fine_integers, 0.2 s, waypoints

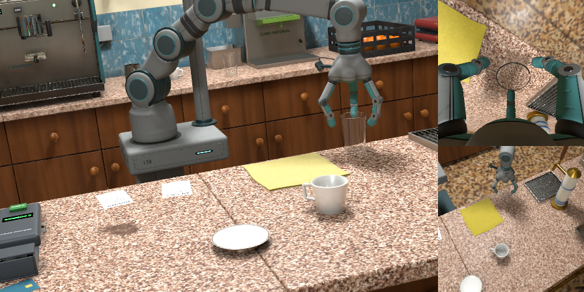R 516 486 99, 0 0 -100, 0 100 0, 99, tips 0 -60 179, 51 29 179, -51 29 179. Camera 2133 -263 561, -94 21 -28, 25 96 -10
51559,48594,9884,7,-31404,25,9916,0,-5980,17862,5135,2937,17897,-5138,2937,17897

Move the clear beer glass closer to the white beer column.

51567,48607,7753,6,-31417,1,9961,0,-5930,17932,5187,2946,17886,-5188,2946,17887
